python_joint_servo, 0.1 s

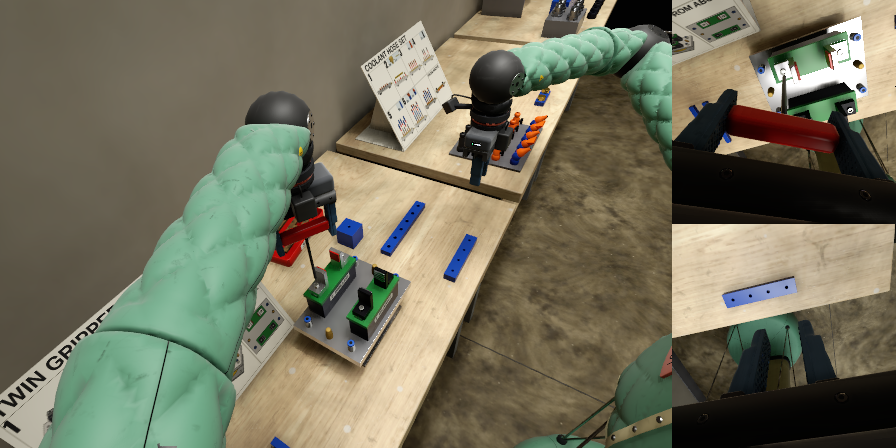R joints 112 65 -87 132 -67 100 -110, 524 -271 219, -1 1 -100, -1 -100 -1, 28. L joints 129 35 -111 105 -59 86 31, 700 92 282, 0 0 -100, -54 -84 0, 83. Torso joints 480. Base. Camera 376 408 738, 45 -56 -70, -83 -54 -11
right.servo_j([1.958, 1.133, -1.526, 2.308, -1.175, 1.742, -1.913])
right.gripper.move(0.028)
left.servo_j([2.257, 0.611, -1.931, 1.838, -1.033, 1.496, 0.539])
left.gripper.move(0.083)
torso.move(0.480)
base.move(0.000, 0.000, 0.000)

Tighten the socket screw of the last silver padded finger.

left.servo_j([2.320, 0.592, -2.011, 1.842, -0.993, 1.442, 1.008])
left.gripper.move(0.060)
